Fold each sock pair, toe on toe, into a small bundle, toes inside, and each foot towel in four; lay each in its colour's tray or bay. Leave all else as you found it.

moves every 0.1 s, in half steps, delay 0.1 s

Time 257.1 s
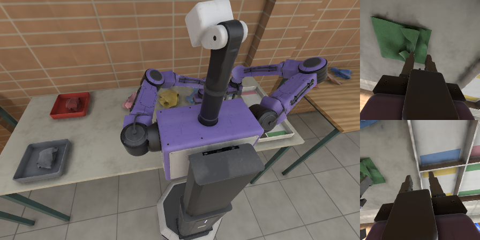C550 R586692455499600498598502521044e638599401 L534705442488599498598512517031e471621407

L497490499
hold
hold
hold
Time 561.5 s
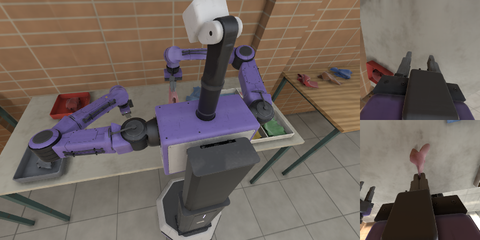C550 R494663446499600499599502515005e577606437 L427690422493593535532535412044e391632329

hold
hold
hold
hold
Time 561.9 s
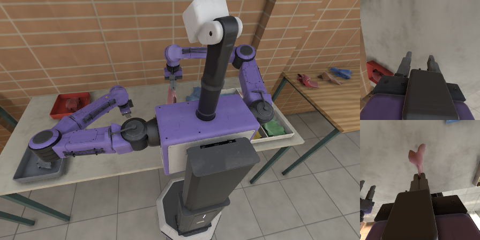C550 R494662446499600499599501515005e577605437 L427690422493593535532535412044e391632329

hold
hold
hold
hold
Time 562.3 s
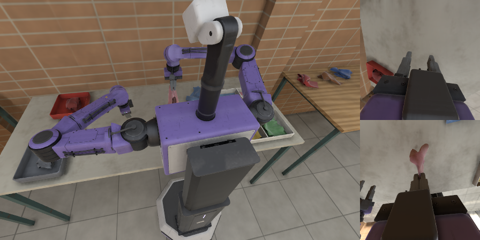C550 R494662446499600499599501515005e577605437 L427690422493593535532535412044e391632329

R514498507503506501500
R529496514503512501500
R543496519503516501500
R548496521503518501500e545496499
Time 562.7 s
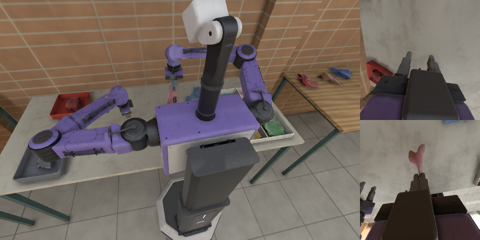C550 R496662448498600500599502511005e581604436 L427690422493593535532535412044e391632329

R548494523503518501500e547498498
R551492524503518501500e549498497
R554492525503518501500e552496494
R558492526503518501500e553496491
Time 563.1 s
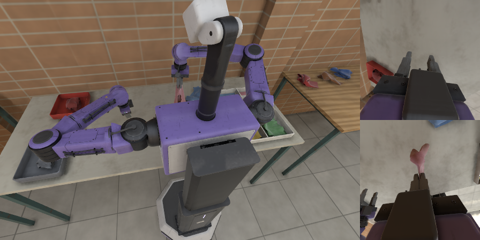C550 R504661451497600501600503502005e588604436 L427690422493593535532535412044e391632329

R563494528503520501500e556498490
R566494529503520501500e558502489
R568492533503518501500
R568492535503518501500
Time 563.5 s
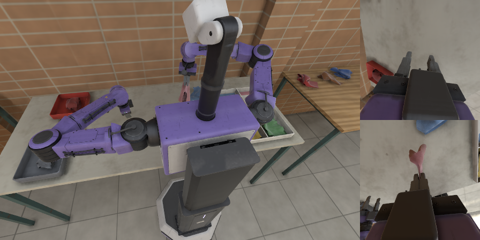C550 R515660456496600504599504490005e598603435 L427690422493593535532535412044e391632329

R570492538503518501500
R570496538502518499500e551506483
R571498536502518499500e551510483
R573500535503518501500e553512481
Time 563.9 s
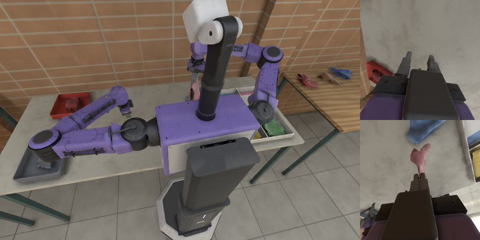C550 R527658462496600506598505479005e607604432 L427690422493593535532535412044e391632329

R575498534503518501500e554512478
R577496535504520500500e551512477
R580496536504522500500e550512475
R582498537503526503500e551514472
